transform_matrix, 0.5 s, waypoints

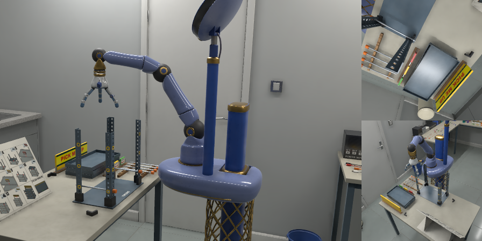R 526 152 411, 0 0 -100, 100 0 0, 142, tips 0 -97 137, 84 48 137, -84 49 137. Base. Camera -501 1840 738, 32 -93 -20, -94 -33 3
matrix: 0.000 1.000 0.001 0.526 1.000 0.000 0.000 0.152 0.000 0.001 -1.000 0.411; gripper: 0.142; thumb: 0.000 -0.097 0.137; index: 0.084 0.048 0.137; middle: -0.084 0.049 0.137
base: 0.000 0.000 0.000

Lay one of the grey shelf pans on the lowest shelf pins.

matrix: 0.005 1.000 0.001 0.569 1.000 -0.005 0.000 0.125 0.000 0.001 -1.000 0.403; thumb: 0.000 -0.089 0.141; index: 0.077 0.044 0.142; middle: -0.076 0.044 0.142
